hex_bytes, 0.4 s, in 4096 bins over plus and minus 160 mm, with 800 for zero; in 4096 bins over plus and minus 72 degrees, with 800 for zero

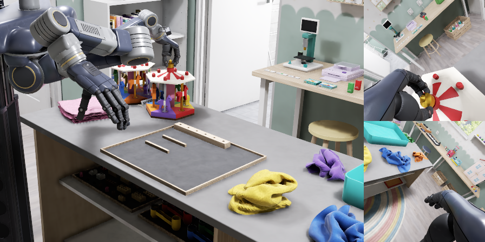R -175 430 1148, 2 100 0, 93 -2 -37, 96, tips 15 -12 123, 21 106 124, 4 106 125, -13 107 122, -28 104 102. L -40 588 2283, -1 100 0, -76 -1 -65, 22, tips 14 -29 124, 24 -67 125, 6 -65 125, -10 -40 59, -21 -40 53. Base. Camera 816, 1 35 94, 100 -2 0

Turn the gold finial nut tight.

80080080080080080000080080080080080080080080080080080080080080080080480480380A7F9C91EE780C7D57F38008008007FF80C7FD7FB7F17F37FB7F37F6800800800
